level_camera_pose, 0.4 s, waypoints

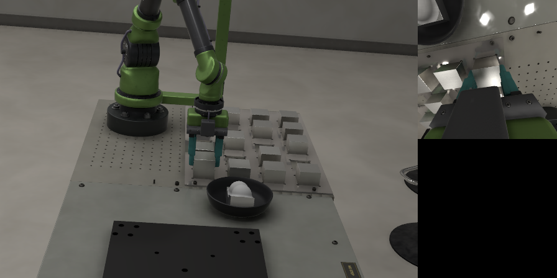R 47 694 1519, 1 100 -1, -100 1 -3, 50. Camera 733, 3 39 92, 100 -8 0
R512673630501600499400501497050

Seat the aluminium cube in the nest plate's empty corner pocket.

R512674629500600499400500497041
